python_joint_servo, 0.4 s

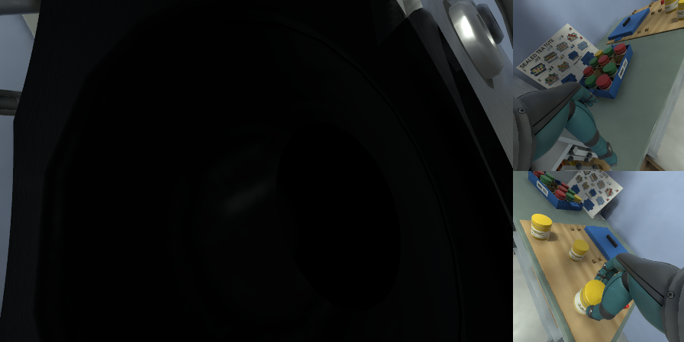R joints -54 14 46 91 91 -55 -88, 73 -559 113, 0 0 -100, 97 26 0, 47, tips 15 14 124, 24 77 125, 6 76 125, -10 41 61. L joints -27 48 -20 111 45 -32 -23, 303 246 114, 0 0 -100, -71 71 0, 96, tips 15 12 123, 21 -106 124, 4 -106 125, -13 -107 122. Torso joints 611. Base. Camera -242 -350 532, 77 23 -59, 26 -97 -5
right.servo_j([-0.936, 0.238, 0.807, 1.588, 1.592, -0.956, -1.544])
right.gripper.move(0.047)
right.move_thumb(0.015, 0.014, 0.124)
right.move_index(0.024, 0.077, 0.125)
right.move_middle(0.006, 0.076, 0.125)
right.move_ring(-0.010, 0.041, 0.061)
left.servo_j([-0.466, 0.835, -0.351, 1.943, 0.792, -0.557, -0.408])
left.gripper.move(0.096)
left.move_thumb(0.015, 0.012, 0.123)
left.move_index(0.021, -0.106, 0.124)
left.move_middle(0.004, -0.106, 0.125)
left.move_ring(-0.013, -0.107, 0.122)
torso.move(0.611)
base.move(0.000, 0.000, 0.000)

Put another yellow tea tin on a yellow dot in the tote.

right.servo_j([-1.022, 0.202, 0.801, 1.827, 1.522, -0.949, -1.385])
right.gripper.move(0.033)
right.move_thumb(0.016, 0.029, 0.122)
right.move_index(0.023, 0.068, 0.124)
right.move_middle(0.006, 0.070, 0.123)
right.move_ring(-0.010, 0.041, 0.058)
